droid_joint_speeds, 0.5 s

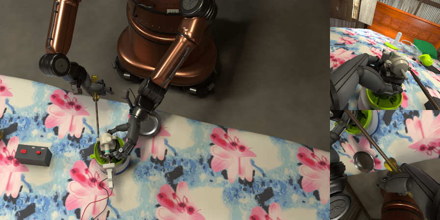R joints 8 89 4 26 10 81 60, 591 -55 159, -36 90 -26, 10 -24 -97, 0, tips 26 44 97, 17 33 55, 5 33 55, -8 28 50. L joints 10 104 35 33 -31 -20 44, 774 -4 139, 56 -75 -34, -81 -59 -1, 56, tips 14 -4 105, 17 -72 105, 4 -72 106, -11 -76 102. Torso joints 8. Camera 1172 265 1273, -44 -11 -89, -25 97 1

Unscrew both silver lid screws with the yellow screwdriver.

[-0.21, -0.31, -0.25, 0.63, -0.22, -0.55, 0.15, 1.00, 0.000, 0.000, 0.000, 0.000, 0.000, 0.000, 0.000, 0.000, 0.000, 0.000, 0.000, 0.000, 0.00, 0.00, 0.00, 0.00, 0.00, 0.00, 0.00, 0.49, 0.000, 0.000, 0.000, 0.000, 0.000, 0.000, 0.000, 0.000, 0.000, 0.000, 0.000, 0.000, 0.000]
